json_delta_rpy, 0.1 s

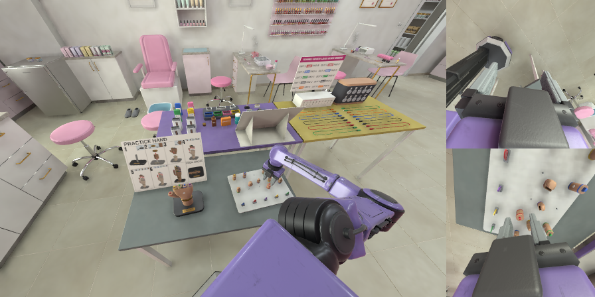R 283 -545 100, 0 0 -100, 100 3 0, 38. L 298 439 370, 0 0 -100, 99 12 0, 94. Head -42 45. Camera 110 -55 800, 53 -47 -71, -67 -74 0

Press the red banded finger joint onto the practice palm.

{"right": {"position": {"x": -0.6, "y": -1.4, "z": -5.3}, "rotation": {"roll": -0.1, "pitch": 0.0, "yaw": 0.3}}}
